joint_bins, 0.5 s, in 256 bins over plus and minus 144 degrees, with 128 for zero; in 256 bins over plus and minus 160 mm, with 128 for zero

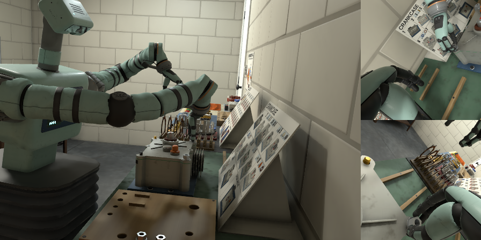R joints 98 2 -49 46 124 -95 -23, 496 192 983, 1 0 -100, -34 94 0, 14, tips 12 25 105, 18 53 106, 4 52 106. L joints -32 93 71 129 125 -90 54, 365 361 1093, 1 0 -100, -98 19 -1, 66, tips 13 0 105, 20 -79 106, 5 -78 105. Torso joints 202. Camera 741 -872 1241, -26 95 -18, 96 28 6

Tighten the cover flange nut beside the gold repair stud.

129 138 114 154 101 146 185 0 129 139 125 128 120 126 128 128 127 128 128 128 128 128 128 128 210 128 128 128 128 128 128 128 128 128 128
